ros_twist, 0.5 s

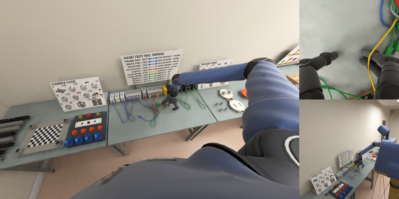R 641 -338 15, 0 0 -100, 69 73 0, 60, tips 0 -42 168, 15 41 169, -15 41 170. Base. Head -12 52. Camera 131 -24 881, 60 -12 -79, -21 -98 0

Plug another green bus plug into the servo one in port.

twist: {linear: {x: -0.008, y: -0.002, z: 0.001}, angular: {x: 0.00, y: 0.01, z: 0.02}}
gripper: {position: 0.060}
thumb: {thumb_x: 0.000, thumb_y: 0.000, thumb_z: 0.000}
index: {index_x: 0.000, index_y: 0.000, index_z: 0.000}
middle: {middle_x: 0.000, middle_y: 0.000, middle_z: -0.002}
cmd_vel: {linear: {x: 0.000, y: 0.000}, angular: {z: 0.000}}
head: {pan: 0.00, tilt: 0.00}
